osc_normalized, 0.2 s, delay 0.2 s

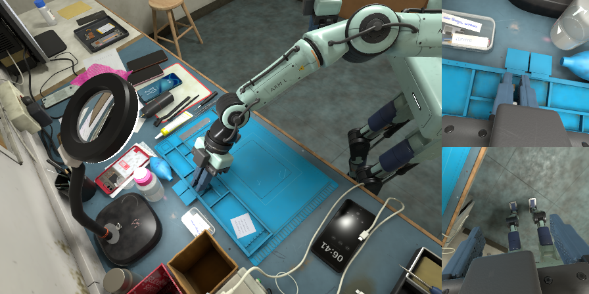R 363 23 225, 0 0 -100, 0 -100 0, 94. L 656 337 31, 42 41 -81, 71 -71 1, 11. Camera 506 630 627, 14 -56 -81, -99 -9 -11

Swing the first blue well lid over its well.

[0.000, 0.000, 0.000, 0.000, 0.000, 0.000, -1.00, 0.041, 0.032, 0.022, -0.103, -0.153, 0.007, -0.36]
